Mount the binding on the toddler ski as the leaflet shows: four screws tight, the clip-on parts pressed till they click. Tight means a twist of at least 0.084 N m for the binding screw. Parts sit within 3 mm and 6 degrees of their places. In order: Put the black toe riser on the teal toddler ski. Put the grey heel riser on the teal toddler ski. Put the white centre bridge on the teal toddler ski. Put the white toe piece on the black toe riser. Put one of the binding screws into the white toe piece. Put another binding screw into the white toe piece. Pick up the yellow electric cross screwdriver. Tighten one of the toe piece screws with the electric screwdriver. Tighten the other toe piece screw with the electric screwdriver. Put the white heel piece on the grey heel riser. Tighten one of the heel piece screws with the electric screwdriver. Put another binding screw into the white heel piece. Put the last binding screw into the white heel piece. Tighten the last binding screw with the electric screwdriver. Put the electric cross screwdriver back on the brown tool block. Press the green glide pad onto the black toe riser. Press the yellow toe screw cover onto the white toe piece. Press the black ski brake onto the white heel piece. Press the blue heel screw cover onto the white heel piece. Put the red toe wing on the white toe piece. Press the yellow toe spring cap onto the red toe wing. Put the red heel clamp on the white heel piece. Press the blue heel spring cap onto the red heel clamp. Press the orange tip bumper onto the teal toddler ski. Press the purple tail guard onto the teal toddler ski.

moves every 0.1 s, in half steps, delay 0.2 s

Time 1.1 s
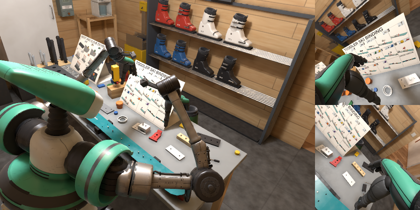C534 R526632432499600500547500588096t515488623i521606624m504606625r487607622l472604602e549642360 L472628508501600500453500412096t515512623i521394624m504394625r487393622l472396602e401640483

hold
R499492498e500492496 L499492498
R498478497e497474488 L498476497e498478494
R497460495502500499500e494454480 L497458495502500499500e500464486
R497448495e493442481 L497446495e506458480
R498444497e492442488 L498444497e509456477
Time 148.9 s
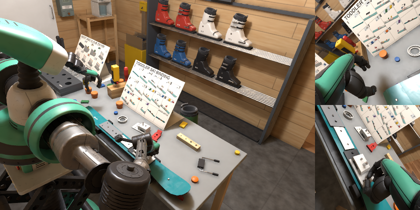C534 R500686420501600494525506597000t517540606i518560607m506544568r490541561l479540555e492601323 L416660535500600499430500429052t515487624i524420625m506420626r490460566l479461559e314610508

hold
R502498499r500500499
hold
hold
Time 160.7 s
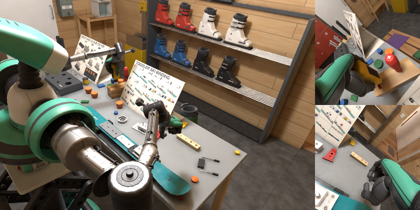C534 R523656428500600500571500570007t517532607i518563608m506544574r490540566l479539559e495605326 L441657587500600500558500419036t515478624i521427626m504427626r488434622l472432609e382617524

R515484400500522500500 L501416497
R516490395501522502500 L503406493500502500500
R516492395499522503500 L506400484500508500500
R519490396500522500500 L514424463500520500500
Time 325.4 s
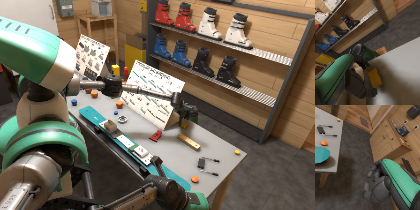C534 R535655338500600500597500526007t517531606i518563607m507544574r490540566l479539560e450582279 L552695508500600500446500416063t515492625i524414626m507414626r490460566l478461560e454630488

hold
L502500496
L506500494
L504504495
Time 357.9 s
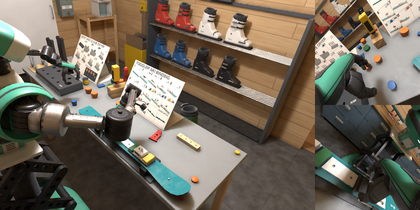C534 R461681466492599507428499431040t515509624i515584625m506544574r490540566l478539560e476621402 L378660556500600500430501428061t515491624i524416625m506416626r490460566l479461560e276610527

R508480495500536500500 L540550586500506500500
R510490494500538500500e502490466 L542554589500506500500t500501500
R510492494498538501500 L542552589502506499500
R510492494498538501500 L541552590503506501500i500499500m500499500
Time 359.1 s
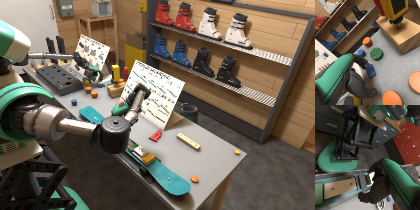C534 R467672463499600508400499497040t515509624i515584625m506544574r490540566l478539560e475617383 L402688608500600498422499437063t515492624i524414625m506414625r490460566l479461560e317621544

R509494492500538500500 L504520510
R509492492500538500500e491486463 L501508502
R510490494500538500500
R510492494498538501500
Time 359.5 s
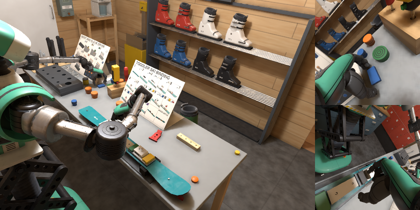C534 R469671461501600507403499525040t515509624i515584625m506544574r490540566l478539560e474616375 L405695615500600500422500438063t515492624i524414625m506414625r490460566l479461560e329626543

R510494494499538503500
R510494494499538503500
R510492494500538500500 Ll500499500
R510492494500538500500
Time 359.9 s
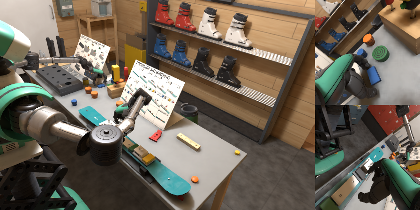C534 R471669460502600505414499550040t515509624i515584625m506544574r490540566l478539560e472614368 L405695615500600500422500438063t515492624i524414625m506414625r490460566l479461560e329626543

R510492494500538500500
R510492494499538503500
R510492494499538503500
R510494494498538501500
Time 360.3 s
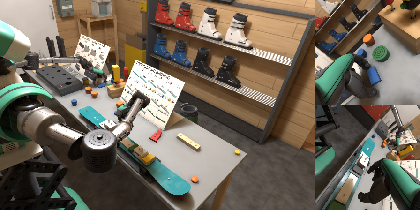C534 R473668458503600504431499572040t515509624i515584625m506544574r490540566l478539560e469613361 L405695615500600500422500438063t515492624i524414625m506414625r490460566l479461560e329626543

R510494494500538500500
R510492494501538502500
R509492492501538502500
R509492492498536501500
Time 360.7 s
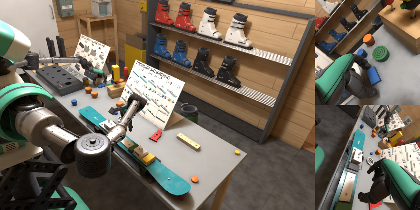C534 R476666457503600502454499589040t515509624i515584625m506544574r490540566l478539560e465612356 L405695615500600500422500438063t515492624i524414625m506414625r490460566l479461560e329626543

R510494494498536501500 Ll500501500
R511492495501538502500
R510492494501538502500
R511492491501538502500
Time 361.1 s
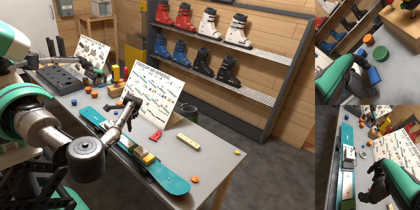C534 R478665456503600501480500598040t515509624i515584625m506544574r490540566l478539560e462611351 L405695615500600500422500438063t515492624i524414625m506414625r490460566l479461560e329626543

R509494492499538503500
R510494494499538503500
R510494494501538502500
R510494494500538500500
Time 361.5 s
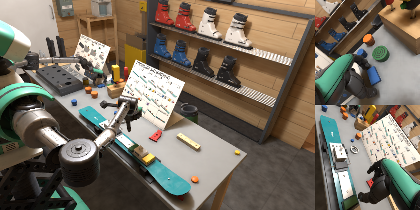C534 R480663454502600501508499600040t515509624i515584625m506544574r490540566l478539560e460610348 L405695615500600500422500438063t515492624i524414625m506414625r490460566l479461560e329626543

R510492494500538500500
R510492494501538502500 Ll500499500
R510492494501538502500
R510494494499538503500
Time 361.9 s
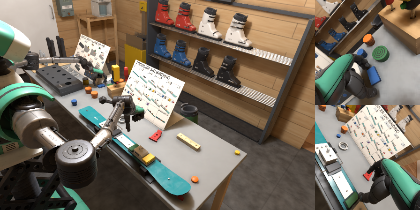C534 R482662453501600500535499594040t515509624i515584625m506544574r490540566l478539560e458609346 L405695615500600500422500438063t515492624i524414625m506414625r490460566l479461560e329626543

R508494495499536503500
R508494495501532502500
R507494496500526500500
R503496498500518500500 Ll501500500
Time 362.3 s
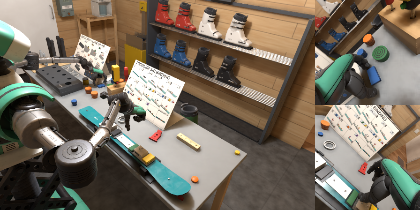C534 R484661451500600500559500581040t515509624i515584625m506544574r490540566l478539560e458609347 L405695615500600500422500438063t515492624i524414625m506414625r490460566l478461560e329626543

R502498499
hold
hold
hold
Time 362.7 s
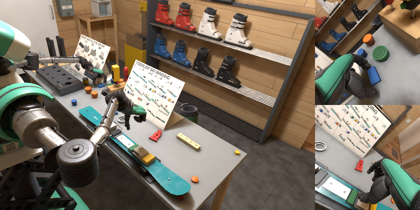C534 R485660451500600501570499572040t515509624i515584625m506544574r490540566l478539560e459609347 L405695615500600500422500438063t515492624i524414625m506414625r490460566l479461560e329626543

hold
R499500498
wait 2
R502500499
hold
R500500500
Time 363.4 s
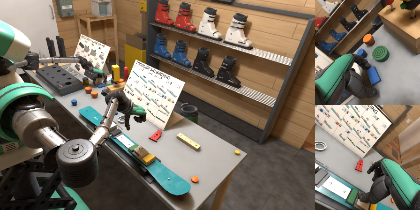C534 R485660451500600501569499572040t515509624i515584625m506544574r490540566l478539560e459609347 L405695615500600500422500438063t515492624i524414625m506414625r490460566l479461560e329626543

L504498500
L509498499
L512498500500502500500
L510502501
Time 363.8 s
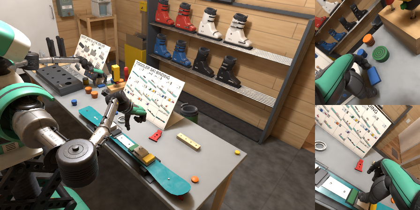C534 R485660451500600501569499572040t515509624i515584625m506544574r490540566l478539560e459609347 L406695615500600500422500438063t515492624i524414625m506414625r490460566l479461559e329626543

L507508500
L502512499
L498512501l500501500
L498510501
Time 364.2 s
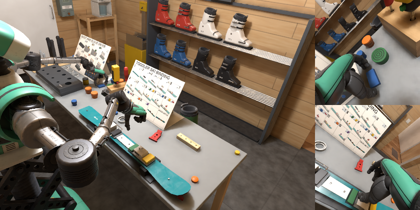C534 R486660451500600501569499572040t515509624i515584625m506544574r490540566l478539560e459609347 L408696615500600500421500438063t515492624i524414625m506414625r490460566l479461559e332627543

L500508500
L502508499l500500501
L500508500
L500506500l500499501
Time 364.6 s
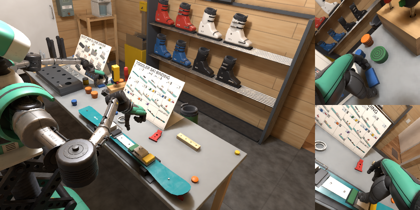C534 R485660451500600501569499572040t515509624i515584625m506544574r490540566l478539560e459609347 L407698615500600500421500438063t515492624i524414625m506414625r490460566l479462559e332628543

L499506498
L499506498l500499500
L500506500
L500506500
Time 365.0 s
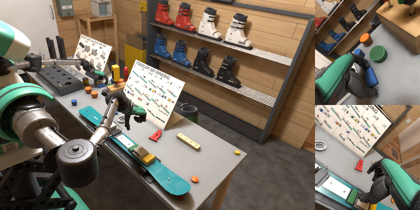C534 R485660451500600501569499572040t515509624i515584625m506544574r490540566l478539560e459609347 L407699615500600500421500438063t515492624i524414625m506414625r490460566l479461560e333628542

L500500500m500499500
Lt501500500
hold
hold
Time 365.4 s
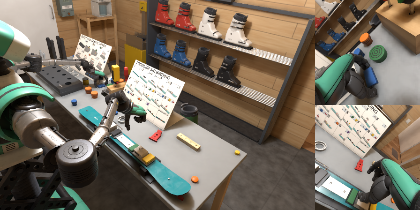C534 R485660450500600501569499572040t515509624i515584625m506544574r490540566l478539560e459609347 L407699615500600500421500438063t514492624i524414625m506414625r490460566l479461560e333629542

Lm500499500
Lm500499500
hold
L502498499m500499500
Lt500496500i500505500m500504500
Lt500491500i500510500m500510500
Lt500488500i500513500m500512500
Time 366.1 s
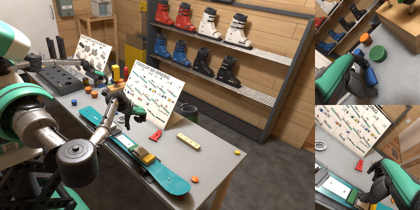C534 R485660451500600501569499572040t515509624i515584625m506544574r490540566l478539560e459609347 L408699615500600500421500438064t515492624i524414625m506413625r490460566l479461560e333629542

Lt500489500i500506500m500511500
Lt500500499i499500500m500500499
Lt501491499i499503500m500502499r500500499l500500498
Lt501483497i499507499m500506498r500500497
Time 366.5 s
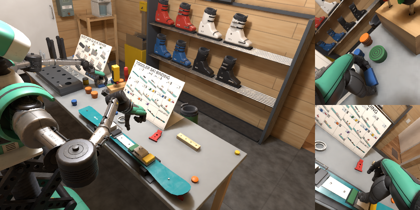C534 R486660451500600501569499572040t515509624i515584625m506544574r490540566l478539560e459609347 L408699615500600500421500438049t515486625i524423625m506423626r490460566l479461560e333629542

Lt501479497i500510498m500509498l501500497
Lt501481497r500500497
Lt501480496i499512498m499511497r500500497l501499497
Lm499511498r500500497
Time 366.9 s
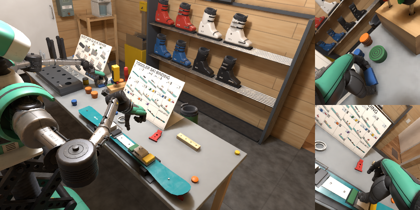C534 R486660451500600501569499572040t515509624i515584625m506544574r490540566l478539560e459609347 L408699615500600500421500438047t515485624i524423625m507422625r490460563l479461557e333629542

Lr500500497l500500498
Lr500500497l500500498
L500494500
L500480500t501479497r500499498l500499498
